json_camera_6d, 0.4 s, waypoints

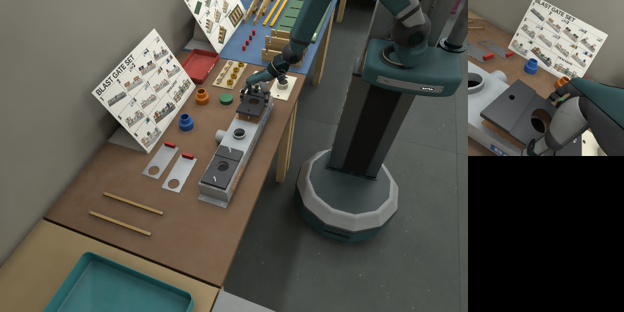R 78 -215 1306, -8 81 59, -93 -27 24, 59, tips 14 -3 125, 16 96 126, 6 45 62. Base. Camera 1801, -4 -63 -78
{"arm": {"position": [0.078, -0.215, 1.306], "rotation": [-0.352, 0.527, -0.773, -0.933, -0.266, 0.243], "gripper": 0.059, "thumb": [0.014, -0.003, 0.125], "index": [0.016, 0.096, 0.126], "middle": [0.006, 0.045, 0.062]}, "base": [0.000, 0.000, 0.000]}

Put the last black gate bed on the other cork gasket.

{"arm": {"position": [0.077, -0.218, 1.303], "rotation": [-0.383, 0.527, -0.759, -0.923, -0.244, 0.296], "gripper": 0.044, "thumb": [0.016, 0.017, 0.126], "index": [0.015, 0.077, 0.128], "middle": [0.006, 0.045, 0.062]}, "base": [0.000, 0.000, 0.000]}
